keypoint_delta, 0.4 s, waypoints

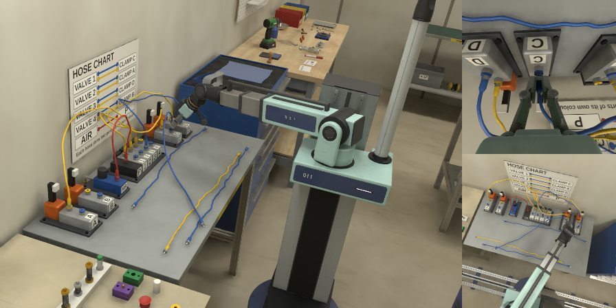R -148 926 2001, -54 82 17, -30 0 -95, 11. Base. Camera 1020, 6 46 88, 99 -12 0

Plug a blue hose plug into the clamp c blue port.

R497516502503505488509505508 B500500500
